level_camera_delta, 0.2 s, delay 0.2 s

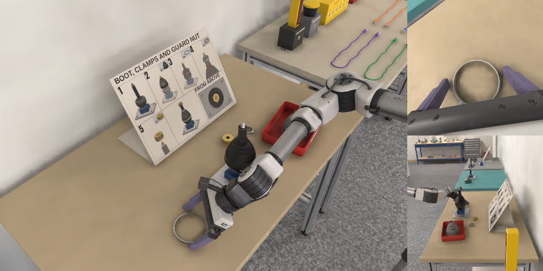R -47 818 501, -72 68 -11, -16 -1 99, 110. Base. Camera 1674, -1 69 72, 100 2 0

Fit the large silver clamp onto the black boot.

R499500500500500500472 B500500500
